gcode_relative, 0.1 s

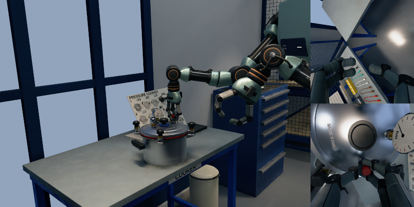R 598 -210 196, -1 -12 -99, 57 -82 9, 0, tips 0 -3 142, 12 8 144, -12 -4 144. L 438 282 319, 58 0 -81, -81 0 -58, 25, tips 0 22 130, 12 -20 131, -12 -20 130. Base. Camera 598 1138 556, 7 -98 -20, -100 -6 -4

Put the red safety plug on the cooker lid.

T1 G91 G1 X0.4 Y-0.1 Z1.8 A0.5 B-0.2 C0.0 S0.0
